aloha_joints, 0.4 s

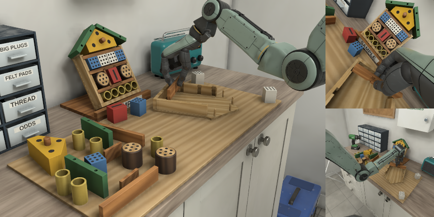R joints 13 22 91 20 -82 -33, 688 -53 89, 0 -1 -100, 92 39 -1, 6, tips 19 43 148, 30 68 150, 8 68 150, -14 52 67. Torso joints 780. Base. Camera 4 805 469, 60 -69 -40, -76 -65 0
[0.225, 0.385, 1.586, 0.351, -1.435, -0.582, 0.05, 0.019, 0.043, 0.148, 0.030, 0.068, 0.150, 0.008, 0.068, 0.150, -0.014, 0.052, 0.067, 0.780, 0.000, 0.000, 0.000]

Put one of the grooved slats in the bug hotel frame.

[0.231, 0.388, 1.565, 0.374, -1.431, -0.580, 0.00, 0.022, 0.065, 0.140, 0.028, 0.056, 0.145, 0.007, 0.057, 0.144, -0.014, 0.052, 0.067, 0.780, 0.000, 0.000, 0.000]
